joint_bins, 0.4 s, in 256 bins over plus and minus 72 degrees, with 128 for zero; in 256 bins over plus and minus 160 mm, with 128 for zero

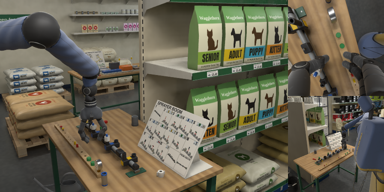R joints 70 116 -101 122 -61 -7 -19, 239 -744 986, 0 0 -100, -38 92 0, 40, tips 0 -32 177, 15 30 178, -15 30 178. Torso joints 886. Base. Camera -946 -1317 1584, 93 23 -28, 24 -97 -1

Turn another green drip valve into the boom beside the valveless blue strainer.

126 130 123 130 134 125 101 66 128 128 128 128 128 128 128 128 128 130 128 128 128
